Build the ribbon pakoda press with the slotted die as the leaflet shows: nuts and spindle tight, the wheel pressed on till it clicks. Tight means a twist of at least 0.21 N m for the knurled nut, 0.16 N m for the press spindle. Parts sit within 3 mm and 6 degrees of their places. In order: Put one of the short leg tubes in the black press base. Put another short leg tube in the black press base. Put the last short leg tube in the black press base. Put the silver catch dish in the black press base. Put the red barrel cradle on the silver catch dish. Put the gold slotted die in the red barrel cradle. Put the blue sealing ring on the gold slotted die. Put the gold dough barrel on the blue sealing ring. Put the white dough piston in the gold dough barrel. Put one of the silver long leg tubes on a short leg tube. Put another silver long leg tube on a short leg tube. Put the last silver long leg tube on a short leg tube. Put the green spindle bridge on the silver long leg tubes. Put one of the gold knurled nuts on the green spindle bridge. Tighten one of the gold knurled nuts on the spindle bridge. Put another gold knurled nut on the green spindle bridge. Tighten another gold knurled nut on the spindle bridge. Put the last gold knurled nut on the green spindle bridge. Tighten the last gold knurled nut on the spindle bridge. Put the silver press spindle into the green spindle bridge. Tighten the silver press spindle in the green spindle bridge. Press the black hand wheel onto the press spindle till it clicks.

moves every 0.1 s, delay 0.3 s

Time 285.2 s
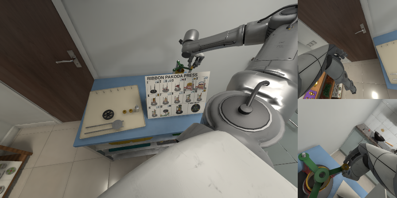C550 R577603418499600501599501516020t515531634i525567635m507567634r489547560e598521346 L356543296500600500558500418104t509510633i525388635m507387635r489387631e347547209 E465550

R499499497499548500500t500499500i500502500m500498499e465507522
R499499496499525500500t500499500
Rt500499500i500502501m500499499
R499498498500501500500t500499500i500502500m500500499
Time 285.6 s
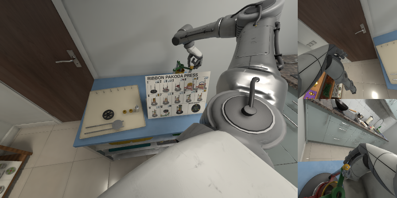C550 R578603418500600501576500436022t515530634i526567635m507570635r489547560e583523356 L356543295500600500558500418104t509510633i525388635m507387635r489387631e347546208 E465550

Rt499496499i500505500m500504499
Rt499495499i500506500m499507500r500498505
Rt499497500m499506501
R500499499500490500500r500499506
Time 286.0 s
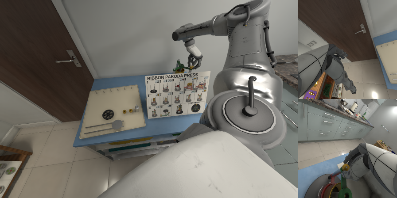C550 R577603418500600501567500426025t515528634i526569635m507569634r489547560e581523357 L356542295500600500558500418104t509510633i525388635m507387635r489387631e347546208 E465550

R500499499500469500500t500501501i500501500r500499506
R500498498500453500500t500501500r500499505
R500498497500447501500r500499504
R500499497500446501500e532493476
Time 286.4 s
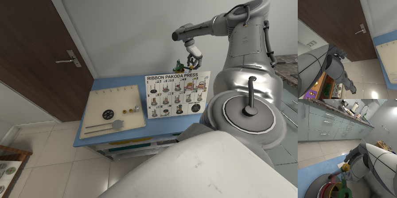C550 R577603418500600500575500434035t514525634i526575635m507576635r489545566e584522355 L356542295500600500558500418104t509510633i525388635m507387635r489387631e347546208 E465550

R500499498501446501500
R499499498501446501500
R500499498501446501500
R500499498501446501500
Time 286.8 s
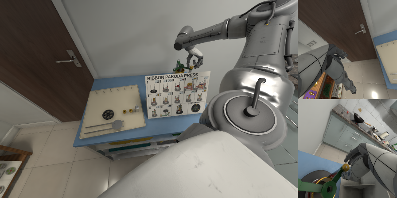C550 R577603418500600499600500506034t514526634i526575635m507576635r489544571e598519345 L356542295500600500558500418104t509510633i525388635m507387635r489387631e347546208 E465550

R501499497501446501500
R501498498501446501500
R501498498501446502500
R501499498501450502500
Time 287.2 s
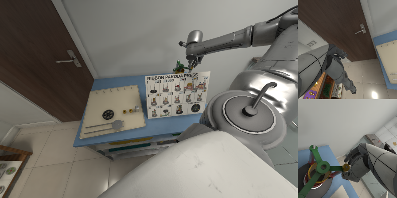C550 R577603418500600499565501576034t514526634i526575635m506576635r489544571e612520330 L356543296500600500558500418104t509510633i525388635m507387635r489387631e347547208 E465550

R502499498501457501500
R501498499501463501500
R502497500501466501500
R502498500500468501500
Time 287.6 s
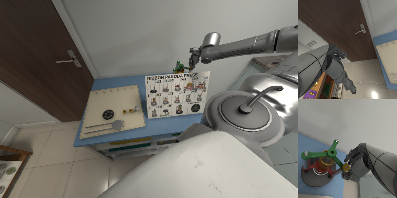C550 R576604418500600498495502600034t514526634i526575635m506576635r489544571e618519320 L356543296500600500558500418104t509510633i525388635m507387635r489387631e347547209 E465550

R501498499500469501500
R499498499500468501500
R499498498500465500500
R499498499500462500500
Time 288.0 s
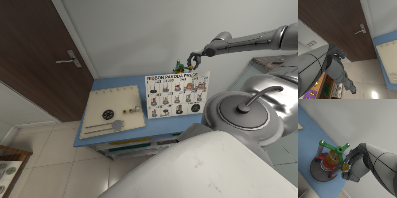C550 R577604418500600499448501585034t514526634i526575635m507576635r489544571e618519321 L356543296500600500558500418104t509510633i525388635m507387635r489387631e347547208 E465550

R499497499499465501500
R498497499499479501500
Rt500502500i500498500m500498500
Rt501504500i500495500m500496500
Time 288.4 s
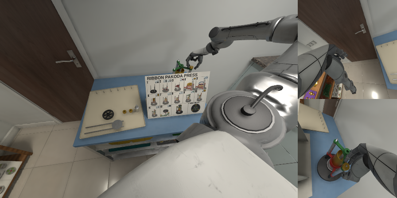C550 R577603418500600500412500548034t514526634i526575635m506576635r489544571e611519331 L356543296500600500558500418104t509510633i525388635m507387635r489387631e347547208 E465550

Rt501504500
Rt501504500i500495500m500496500
Rt501503500i500495500m500496500
Rt501503500i500495500m500496500
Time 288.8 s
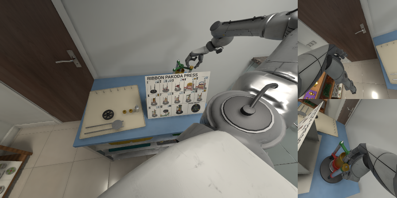C550 R577603418499600500407500538029t515528634i526572635m506573635r489544571e610519332 L356543296500600500558500418104t509510633i525388635m507387635r489387631e347547208 E465550

Rt500499500i500501500m500496500
Rm500496500
Rt500503499i499497499m500500499
Rt501514497i499490498m500495498r500500498
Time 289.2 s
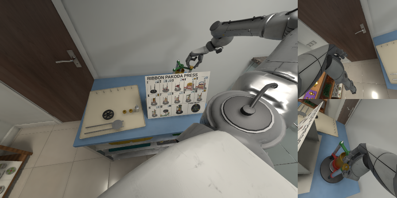C550 R577603418500600499407500538023t515530634i526569636m506568635r489544571e610519332 L356543296500600500558500418104t509510633i525388635m507387635r489387631e347547208 E465550

R501499499500503500500t502518495i499488497m500493496r500500497
R501499498500513500500t501516495i499490497m500492497r500500497
R500499498500522499500t501519494i498488496m500491496r500500497
R500499498500525499500t502521493i497487496m500491497r500500497
R500499498501526500500t502524492i496485495m499489496r500500497
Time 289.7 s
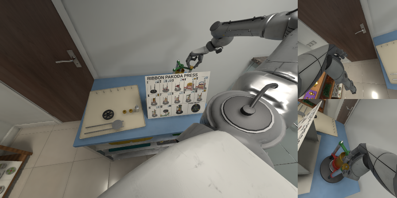C550 R577603418500600499411500545019t516533634i527568636m507567634r489544569e612519330 L356543296500600500558500418104t509510633i525388635m507387635r489387631e347547208 E465550

R500499498501527500500t503528489i496484494m499488495r500500497
R500499497501527500500t503530488i496483493m499488494r500501497e510502485
R500499498501527500500t503529488r500501497
R499499498501526500500t503529489i497482494r500501497
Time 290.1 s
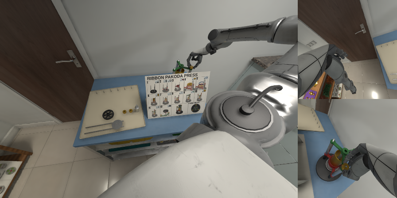C550 R577603418500600499434501575018t516533634i526568636m507566634r489544565e616519323 L356543296500600500558500418104t509510633i525388635m507387635r489387631e347547208 E465550

R499498497500527500500t503529488m499488495r500501498
R498498498500527500500t503529488
R498499498501527500500t503529488r500502499
R497498498501527500500t503529488i495482493m500490496
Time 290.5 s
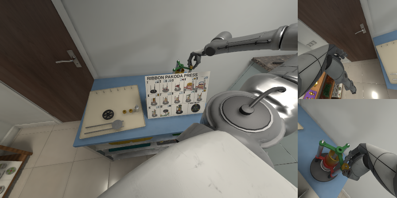C550 R577603418500600499467501594018t516533634i527567636m507567634r489545561e619519319 L356542296500600500558500418104t509510633i525388635m507387635r489387631e347546208 E465550

R496498498501527500500t503529489i494481493m500493497
R496498499501524500500t503529488
R497498500500515500500t503529488
Rt503529488m501490495
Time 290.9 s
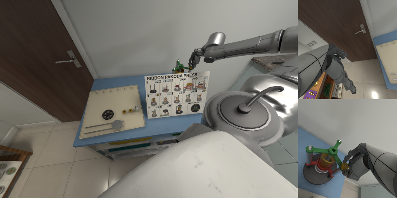C550 R577603418499600499504501600016t516534634i528568636m506564634r489547560e618519321 L356542296500600500558500418104t509510633i525388635m507387635r489387631e346547208 E465550

Rt503529488
Rt503529488
Rt502519493i497488496m500493497
Rt500505499i499497499m500498499
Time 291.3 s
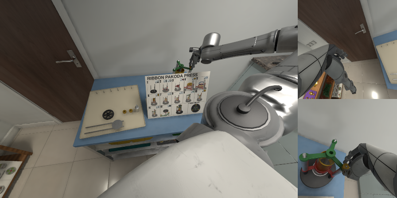C550 R577603418499600499517501599016t516534634i527567636m506566634r489547560e617519322 L356543296500600500558500418104t509510633i525388635m507387635r489387631e347547209 E465550

Rt500499500i500501500m500501500
hold
Ri500501500m500501500
Rt500500499i500501500m500501500
Rt500498500i500504500m500504500
Rt499494500i499509500m500509501r500498504
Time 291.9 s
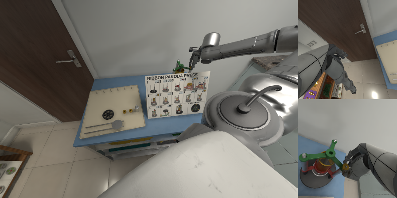C550 R577603418499600499517501599021t515531634i527569636m505567634r489547560e617519322 L356543296500600500558500418104t509510633i525388635m507387635r489387631e347547208 E465550

R500499498t499491500m501512500r500497507
Rt499494500m501507500r500497507
Rt500498500m501502500r500499506
Rr500500504
R500496499r500500503
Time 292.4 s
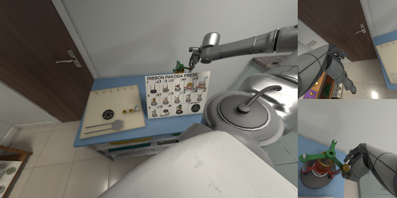C550 R577603418499600499517501599037t514524634i526577636m506578635r489544565e617519322 L356543296500600500558500418104t509510633i525388635m507387635r489387631e347547208 E465550

R500487499
R498476498t500498500i499502499m500502500
R492466494500498500500
R482462489500496500500
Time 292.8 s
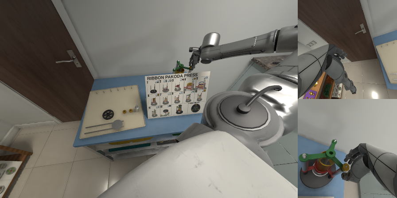C550 R577602418499600499517501599038t514523634i526578636m506578635r489544571e618519321 L356543296500600500558500418104t509510633i525388635m507387635r489387631e347547208 E465550

R465467480500494500500
R451476473500492499500
R444487469500490499500
R441494468499489500500
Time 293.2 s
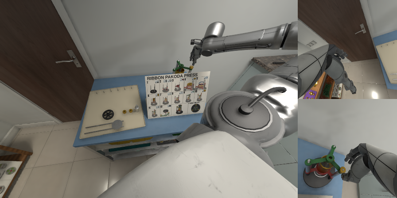C550 R571589415499600500513500599042t514522634i525580635m506580635r489544571e619518318 L356542296500600500558500418104t509510633i525388635m507387635r489387631e347547208 E465550

R441497468499487500500
R441499468499486500500
R441499467499486501500
R441499467500485501500
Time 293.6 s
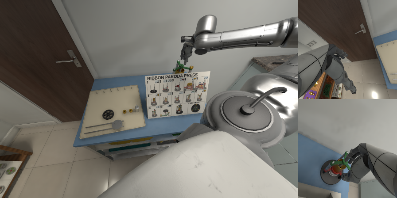C550 R548584403500600500499500600042t514522634i525580635m506580635r489544571e617517322 L356543296500600500558500418104t509510633i525388635m507387635r489387631e347547209 E465550

R441499467500485501500
R447499470499486500500e476496528
R463499479499490500500
R478498487500494501500
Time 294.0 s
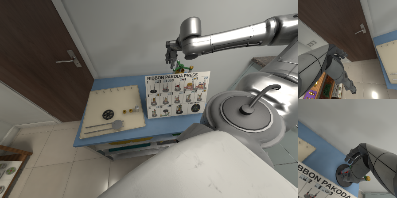C550 R523583389501600500477500597042t514522634i525580635m506580635r489544571e610518332 L356543296500600500558500418104t509510633i525388635m507387635r489387631e347546209 E465550

R485499490499496501500
R486499491500496501500
R485500491500496500500e488491509
R485500491500496500500e484482507
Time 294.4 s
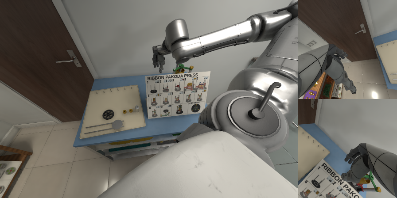C550 R509583381501600500465500594042t514522634i525580635m506580635r489544571e604516338 L356543296500600500558500418104t509510633i525388635m507387635r489387631e347546208 E465550

R484498491500495500500e482476505
R478498487500494500500e474468506
R469498482500492500500e462458507
R463498478500491500500e454456508
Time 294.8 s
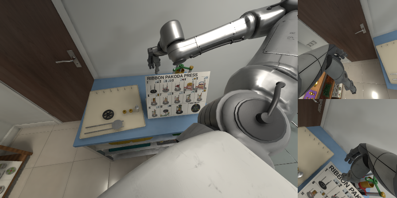C550 R502583378501600500459500591042t514522634i525580635m506580635r489544571e598510341 L356543296500600500558500418104t509510633i525388635m507387635r489387631e347547208 E465550

R456498475500489500500e449465511
R449498471500488500500e449484518
R444500469500488500500e450503526
R443504468499488501500e448509526
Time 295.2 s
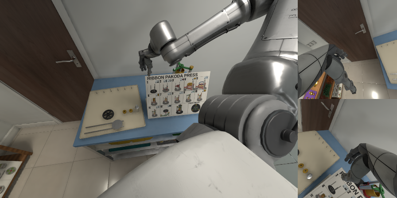C550 R488583370501600500448500586042t514522634i525580635m506580635r489544571e580493344 L356543296500600500558500418104t509510633i525388635m507387635r489387631e347546208 E465550

R447514470499489502500
R452527473500491501500
R466543480500493501500
R482556489499495502500e465544524
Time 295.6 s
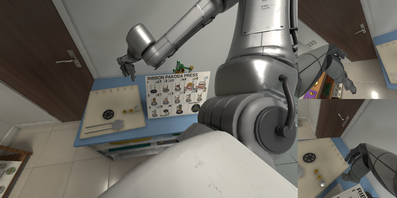C550 R464584358502600500434501575042t514522634i525580635m506580635r489544571e557494354 L356543296500600500558500418104t509510633i525388635m507387635r489387631e347546208 E465550

R495563495499497502500e476552523
R501566498e481557521
R502565500e486559518
R502564500e489559514
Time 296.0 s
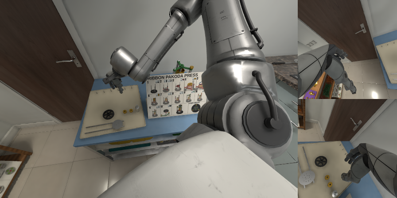C550 R452604351502600500427501569042t514522634i525580635m506580635r489544571e540509363 L356543296500600500558500418104t509510633i525388635m507387635r489387631e348546208 E465550

R502556499e491553509
R503547499e493545505
R502534500e496533503
R502524500e497524501
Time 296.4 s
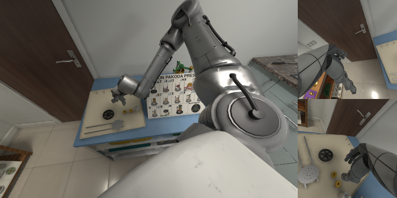C550 R451631350501600500427501568042t514522634i525580635m506580635r489544571e533532369 L356543295500600500558500418104t509510633i525388635m507387635r489387631e348546208 E465550

R502513500e499512501
hold
hold
hold
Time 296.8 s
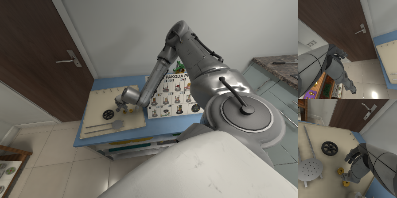C550 R452644350501600500427501568042t514522634i525580635m506580635r489544571e531541369 L356542295500600500558500418104t509510633i525388635m507387635r489387631e348546208 E465550

hold
R501500500
R502500501
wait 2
R502507499
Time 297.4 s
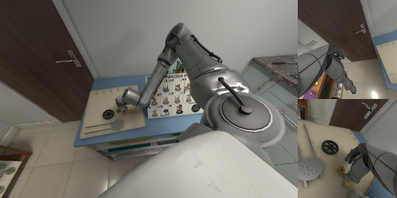C550 R452645350501600500427500568042t514522634i525580635m506580635r489544571e532542370 L356542295500600500558500418104t509510633i525388635m507387635r489387631e348546208 E465550

R502515498500499501500
R502518498
R502516498
R501510499
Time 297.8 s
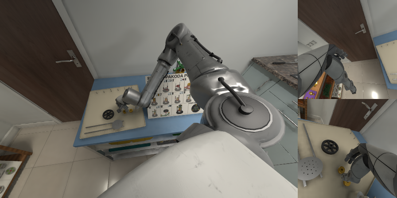C550 R452647350501600500427500568042t514522634i525580635m506580635r489544571e532545370 L356542295500600500558500418104t509510633i525388635m507387635r489387631e348546208 E465550

hold
hold
Rt500501500m500499500
Rt501504500i500496500m500496500
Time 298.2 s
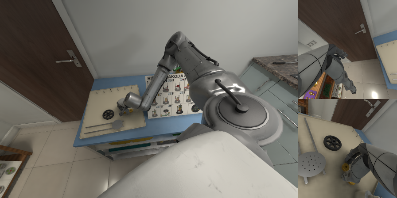C550 R452653350500600500426500568042t514522634i525580635m506580635r489544571e532549370 L356542295500600500558500418104t509510633i525388635m507387635r489387631e348546208 E465550

hold
Rt501504500m500496500
Rt500503500i500497500m500496500
Ri500497500m500496500
Rt500503500i500497500m500496500
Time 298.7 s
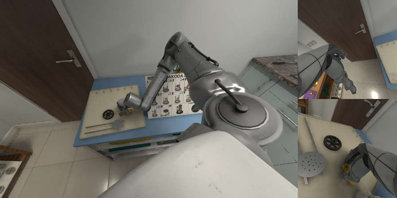C550 R452653350500600500426500568035t514525634i525576635m506576635r489544571e532549370 L356542295500600500558500418104t509510633i525388635m507387635r489387631e348546208 E465550

Ri500497500m500496500
Rt500503500i500497500m500496500
Rt500503500i500497500m500496500
Rt500503500i500497500m500496500
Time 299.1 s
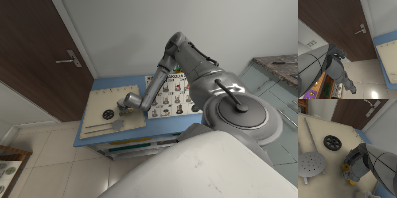C550 R452653350500600500426500568028t515528634i525573635m506571635r489544571e532549370 L356542295500600500558500418104t509510633i525388635m507387635r489387631e348546208 E465550

Rt500499500i500497500m500501500
Ri500497500
Ri500496500
Rt500501500i500501500
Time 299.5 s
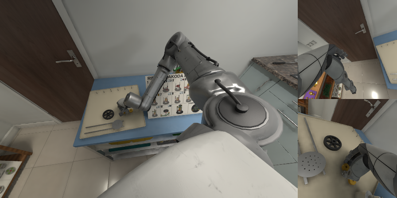C550 R452653350500600500426500568023t515530634i525569635m506568635r489544571e532549370 L356542295500600500558500418104t509510633i525388635m507387635r489387631e348546208 E465550

Rt500506499i500500499m500497499r500500499
Rr500500497
R501498499t500505499i500499500
R501489499t500504499i500498500r500500497e497491500
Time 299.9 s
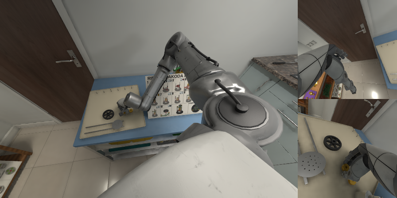C550 R452653350500600500426500568024t515528634i525568635m506570635r489544571e532549370 L356542295500600500558500418104t509510633i525388635m507387635r489387631e348546208 E465550

R501478500t500505499i500497500m500497499r500500497e500480500 Le499500501
R501466500t500506499r500500497e503470500
R501455499t500506499i499497499r500500497e507463499
R501444500t500508499i499496499m500496499r500501497e509453496
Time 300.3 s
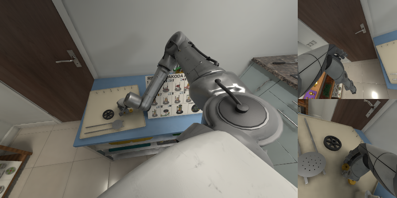C550 R452651350500600500426500568022t515531634i526568635m506569635r489544567e532546369 L356543295500600500558500418104t509510633i525388635m507387635r489387631e348547208 E465550

R501437500t500509498m500495499r500501497e509446492
R501434500t500510498i499495499e513443489
R501433500t500510497m500495498r500501498e515444485
R502433501t501511497i499494498m500493497e518445481
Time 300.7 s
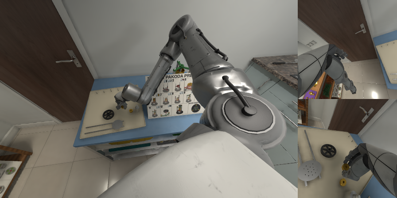C550 R452630350499600500426499568021t515531634i525568635m507569635r489544563e537526368 L356543295500600500558500418104t509510633i525388635m507387635r489387631e348546208 E465550

R506434505500498499500t501511497e525448478
R518443515500496499500t500511497m500494498r499501499e540459477
R531454526500496500500t501511497e554472477
R542469536500495500500t500511497e565495482
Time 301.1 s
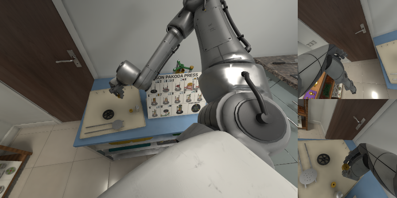C550 R453602351499600500426499567020t515531634i525567635m507568635r489545561e546503361 L356543295500600500558500418104t509510633i525388635m507387635r489387631e348546208 E465550

R548482541500493500500t500511497e567514485
R551492544500493500500t500511497e561520484
R551496544500493500500t500511497e552520482
R550498543500492499500t500511497e543517482
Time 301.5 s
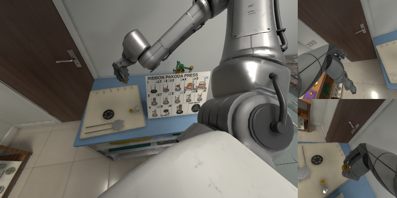C550 R466585363500600500421500562020t515531634i525567635m507568635r488546560e573500353 L356543296500600500558500418104t509510633i525388635m507387635r489387631e348546208 E465550

R549497542500491499500t500511497i500495499e535515483
R549496542501491499500t500511497
R550497543501491499500t500511497
R550497543501491499500t500511498
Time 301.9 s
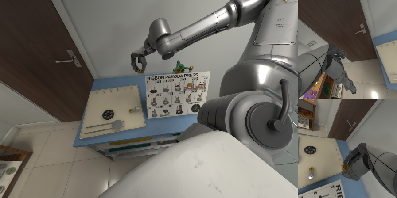C550 R488584382499600499415500552020t515531634i525567635m507568635r488546560e593508344 L356543296500600500558500418104t509510633i525388635m507387635r489387631e347546208 E465550

R550497542500491499500t500511498
R550497542500491499500t500511498
R549497542500490499500t501511497
R549497542500491499500t501511497e487500512
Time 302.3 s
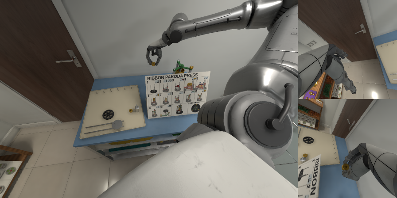C550 R509583401499600500409499541020t515531634i526567635m507568635r488546560e601511339 L356543296500600500558500418104t509510633i525388635m507387635r489387631e347546208 E465550

R548497542501492499500t501511497e482500516
R548497542501492499500t501511497e477504521
R548500541500493498500t501511497e471509526
R546506540500494498500t501511497e466517531
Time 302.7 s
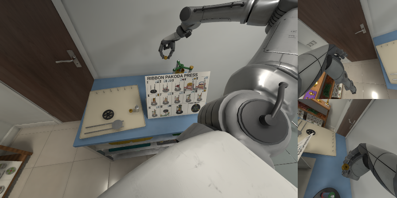C550 R530582419499600499404499528020t515531634i526567635m507568635r488546560e597512342 L356543296500600500558500418104t509510633i525388635m507387635r489387631e347546208 E465550

R542513537500495499500e464530533
R531523526500496499500e470537529
R520531514500497499500e478536521
R509527505e488527512
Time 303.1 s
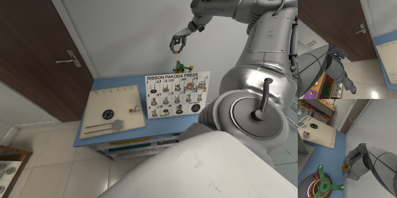C550 R550583438499600500402499518020t515531634i526567635m507568635r488546560e585520354 L356542296500600500558500418104t509510633i525388635m507387635r489387631e347546208 E465550

R502519500e496518504
R499509498
hold
hold
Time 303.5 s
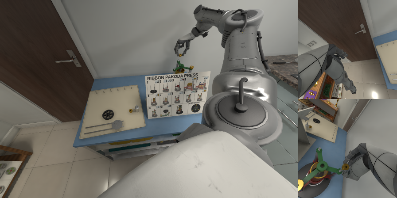C550 R558595444499600499401499515020t515531634i526567635m507568635r488546560e581531358 L356542295500600500558500418104t509510633i525388635m507387635r489387631e347546207 E465550

hold
hold
hold
R500498497
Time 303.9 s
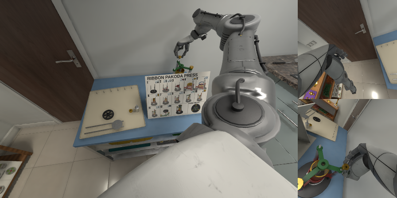C550 R558597444499600500401500515020t515531634i526567635m507568635r488546560e581532359 L356543295500600500558500418104t509510633i525388635m507387635r489387631e347546208 E465550

R499498496
hold
R499498497
hold
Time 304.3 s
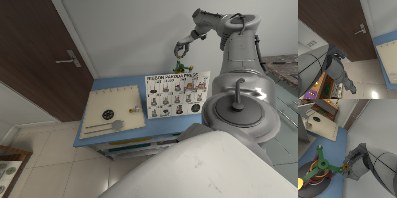C550 R558597444500600500401500515020t515531634i526567635m507568635r488546560e582532358 L356543295500600500558500418104t509510633i525388635m507387635r489387631e347546208 E465550

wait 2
R500501499
R499503500499500500500
R499504500
R499504499
